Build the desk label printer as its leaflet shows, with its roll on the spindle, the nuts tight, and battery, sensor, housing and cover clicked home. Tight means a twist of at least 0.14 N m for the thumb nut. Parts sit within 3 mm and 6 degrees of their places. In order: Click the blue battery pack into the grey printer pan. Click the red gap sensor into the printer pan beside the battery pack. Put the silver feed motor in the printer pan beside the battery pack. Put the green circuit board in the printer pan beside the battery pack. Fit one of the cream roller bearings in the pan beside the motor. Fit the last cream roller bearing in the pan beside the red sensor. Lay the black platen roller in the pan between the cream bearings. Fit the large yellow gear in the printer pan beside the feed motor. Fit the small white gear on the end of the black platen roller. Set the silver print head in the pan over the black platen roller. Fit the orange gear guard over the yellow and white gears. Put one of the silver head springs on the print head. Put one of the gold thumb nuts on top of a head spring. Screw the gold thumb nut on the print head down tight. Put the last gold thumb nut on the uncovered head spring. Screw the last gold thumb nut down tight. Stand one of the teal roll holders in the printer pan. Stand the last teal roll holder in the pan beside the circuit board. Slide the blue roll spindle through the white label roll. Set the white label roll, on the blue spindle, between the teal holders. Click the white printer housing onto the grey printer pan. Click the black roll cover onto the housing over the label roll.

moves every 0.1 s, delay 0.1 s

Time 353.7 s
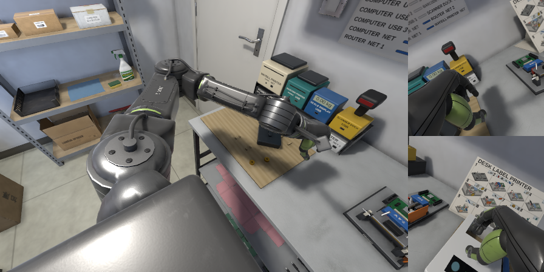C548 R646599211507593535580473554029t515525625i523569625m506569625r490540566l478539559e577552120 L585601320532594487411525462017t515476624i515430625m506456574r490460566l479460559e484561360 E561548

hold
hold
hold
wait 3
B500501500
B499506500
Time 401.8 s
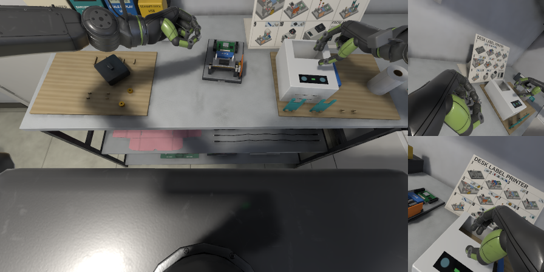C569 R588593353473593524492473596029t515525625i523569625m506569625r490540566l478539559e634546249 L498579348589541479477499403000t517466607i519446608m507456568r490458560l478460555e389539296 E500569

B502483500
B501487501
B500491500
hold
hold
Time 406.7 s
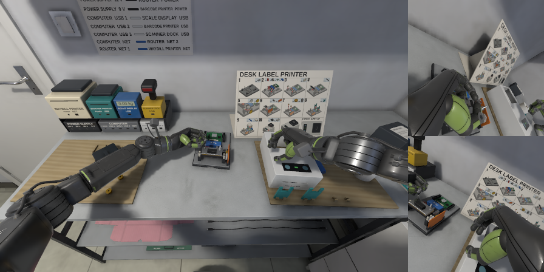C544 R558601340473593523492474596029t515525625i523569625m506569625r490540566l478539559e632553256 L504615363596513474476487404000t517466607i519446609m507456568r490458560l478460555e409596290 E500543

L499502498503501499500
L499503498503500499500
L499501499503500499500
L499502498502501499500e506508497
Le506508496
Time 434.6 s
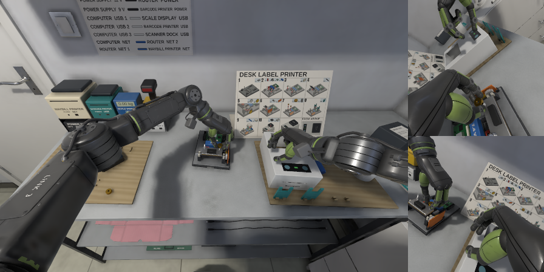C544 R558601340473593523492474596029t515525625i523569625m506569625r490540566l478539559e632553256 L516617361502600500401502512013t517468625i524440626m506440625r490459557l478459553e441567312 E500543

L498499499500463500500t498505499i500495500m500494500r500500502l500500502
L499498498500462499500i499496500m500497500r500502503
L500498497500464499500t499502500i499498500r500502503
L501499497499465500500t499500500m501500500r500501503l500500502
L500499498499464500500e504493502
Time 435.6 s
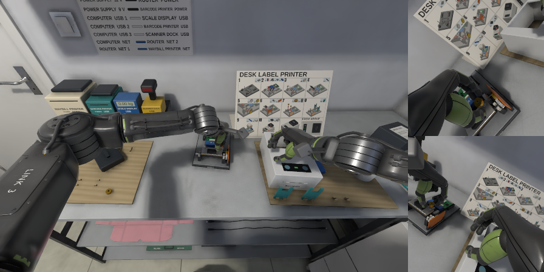C544 R558601340473593523492474596029t515525625i523569625m506569625r490540566l478539559e632553256 L517617360501600502467502406024t515473624i523434626m507434625r490460566l479460559e435561312 E500543

L500499500500444501500
L500499499499445501500e559505495
L499499498499448501500t500495500i500505500m500505500
L499499498499465501500
Lt500495500i500506500m500505500
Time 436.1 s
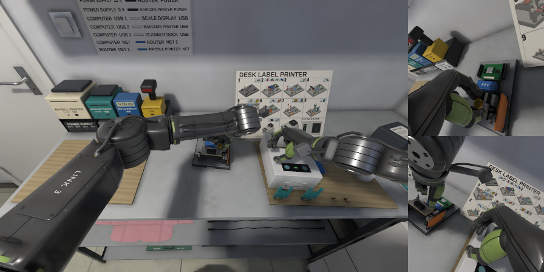C544 R557601340473593523492474596029t515525625i523569625m506569625r490540566l478539559e632553256 L517617361499600502563503423022t515472624i523435626m507435625r490460566l479461559e462563311 E500543

L498499498500517500500t500496500i500506500m500501500
L497500498500542500500t500501500i500506500e455495509
L497500498500552499500t500498499i500502499m500503499
L498499498500554500500t500492497i499503498m499505498r500499499l500500499e446493503
L499499498500555500500t500486496i499505498m499506498r500500497l501500497
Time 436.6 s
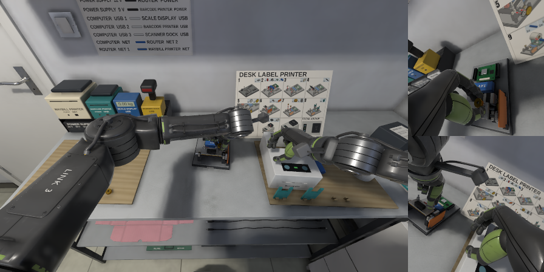C544 R557601339473593523492474596029t515525625i523569625m506569625r490540566l478539559e632553256 L517617361499600502529503404015t516470625i524441626m507438626r490460566l479461559e451562313 E500543

L499499499499555500500t500486496i499507498
L499498499500549499500m500505498r500500497l501499497e467495496
L499498499500542498500i499508497r500500497l501499498
L499498500499538499500t499489497l500500498
L499498500500536499500i498508497r500500497l500500498
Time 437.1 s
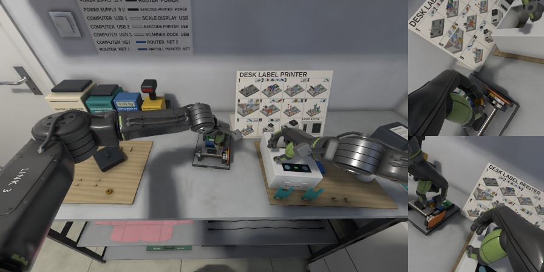C544 R558601340473593523492474596029t515525625i523569625m506569625r490540566l478539559e632553256 L517618360500600502439502420012t516466624i524440626m506440625r491460562l479460556e431560312 E500543

L499498500500535499500
L499498500500534499500t500488496i498507498r499500497l500499498
L499498500500536499500
L499498501500538500500
L499498500501536499500r500499499l500499499
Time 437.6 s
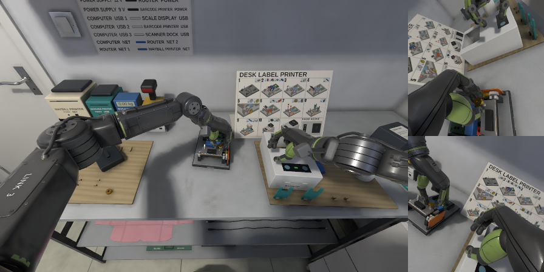C544 R558601339473593523492474596029t515525625i523569625m506569625r490540566l478539559e632553256 L517617361502600500405501469012t515467624i524440626m506440625r490460559l479460553e432565312 E500543

L499498499501523499500
hold
Lr500499499l500499499
hold
L499498499500500500500
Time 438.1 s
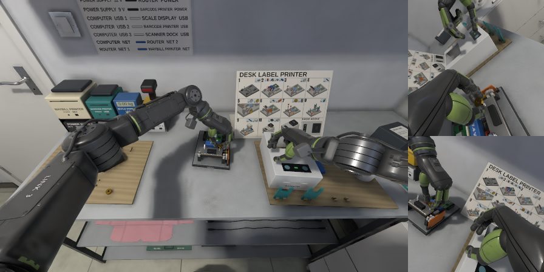C544 R558601339473593523492474596029t515525625i523569625m506569625r490540566l478539559e632553256 L517617361502600500401502510012t516467624i524440626m506440625r490459557l478458551e441568312 E500543

Lt499488496r500499499
L499499499500501500500t499494498i499504499m500502499r500499500
L499499499500502500500t500499500i500500501m500500501r500501500
L499498500500493500500t500502500i500498500m500498500r500501500
L499499500500476501500t500504500i500496500m500496500
L498499499501465501500i500496499m500495499
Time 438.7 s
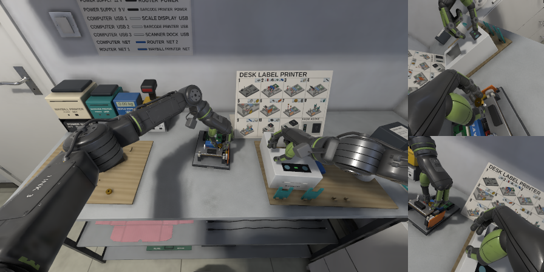C544 R558601339473593523492474596029t515525625i523569625m506569625r490540566l478539559e632553256 L517617361502600499401502510014t516468624i524439627m506440626r490459556l478458551e440568312 E500543

L499499497501463500500t500503500e474485498
L500499497500464499500t500501500i500497500m500498500r500500502l500501501
L500499498499464499500i500498500r500502503l501502503e494491500
L500499498499464499500t499500500r500501506l501502506
L499499498500463500500r500500504l500501504
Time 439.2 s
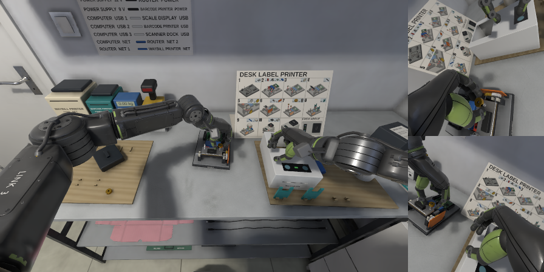C544 R558601340473593523492474596029t515525625i523569625m506569625r490540566l478539559e632553256 L517617361501600501418502443023t516472624i524434626m506434625r490459558l478459552e429562311 E500543

L499498499501462500500r500501503
L500499499500456500500i500501500r500500502l500500502
L501500499500449500500r500500502e538501505
L501499500500446500500r500500502
L500498500500445500500r500500502l500500502
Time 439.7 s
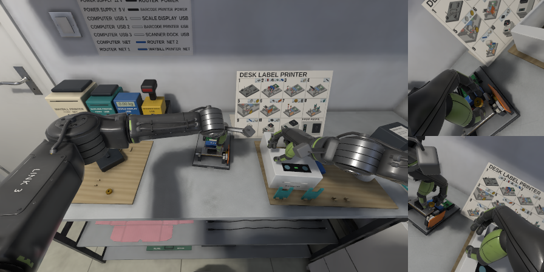C544 R558601340473593523492474596029t515525625i523569625m506569625r490540566l478539559e632553256 L517618360501600502483502401023t515472624i524434626m506434625r490460563l478460557e439561313 E500543

L499499499499445501500e557505496
L499499498499445501500t500498500i500503500m500502500r500499502l501501502
L499499497500460501500t500495500i500506500m500505500
L499500497500483501500i500506500
L498500498499512500500t500496500i500506499m500505500e489497503
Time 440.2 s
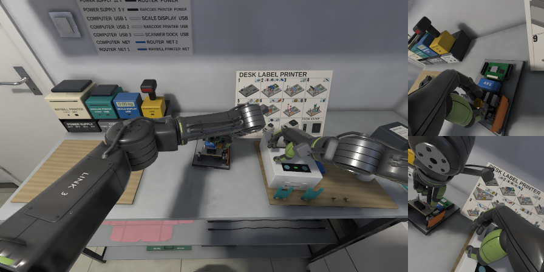C544 R557601340473593523492474596029t515525625i523569625m506569625r490540566l478539559e631553256 L517617361499600502567503426021t515471624i524436626m506435625r490460566l479461560e465564310 E500543

L498500498499538500500t500501500i500507500m500499500
L498499498500551500500t500497499i500503499m500502499r500500499l500500499e449493508
L498499498500554500500t500492498i499503499m500503499r500500498l500500498
L498499498500555500500t500486496i498505497m500506498r500500497l500500497
L498499499500555500500i498506497r500500497e455498497
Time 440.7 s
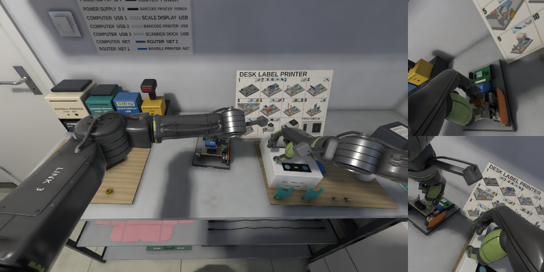C544 R557601339473593523492474596029t515525625i523569625m506569625r490540566l478539559e632553256 L517617361499600502512502401013t516468624i524441626m506439625r491460566l479461559e446561313 E500543

L498499499500550499500t499487496i499508497m500506497r500500497l501500497e467493497
L498499500499543499500r500500497
L498499500499539499500r499500497l501499498e485497497
L498498500500536499500i498507498r499500497l500500498
L498498501500534499500
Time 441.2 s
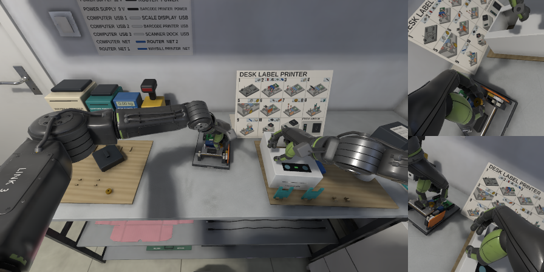C544 R558601339473593523492474596029t515525625i523569625m506569625r490540566l478539559e632553256 L517617360500600501436501423011t516467624i525442625m506439625r491460561l479461556e430559312 E500543

L498499501500534499500r500499497l500500498
L498498501500536499500
L499498502500537499500
L499499501500538499500t500490497i498506498m500505498r500499499l500499499
L499499500500527499500t499496499i499503499m500502499
